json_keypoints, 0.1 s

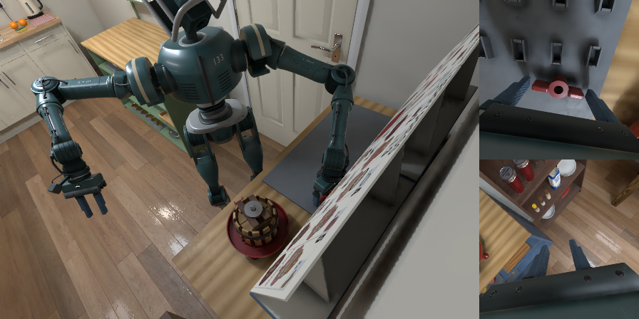R 407 -469 1059, 49 -6 -87, -13 -99 0, 40. L 504 304 854, 0 0 -100, 37 -93 0, 108. Base. Camera 924 -15 1701, -64 5 -76, 26 95 -16
{"right": {"points": [347.9, -461.8, 1163.5, 411.1, -439.4, 1059.6, 403.4, -499.0, 1059.4]}, "left": {"points": [504.0, 304.1, 974.2, 527.8, 244.4, 854.4, 480.5, 363.2, 854.1]}, "base": [0.0, 0.0, 0.000]}

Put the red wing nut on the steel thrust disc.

{"right": {"points": [348.0, -461.8, 1163.5, 411.2, -439.4, 1059.5, 403.4, -499.0, 1059.4]}, "left": {"points": [503.9, 304.0, 974.0, 520.4, 263.0, 854.1, 487.9, 344.6, 853.9]}, "base": [-0.1, 0.2, 0.000]}
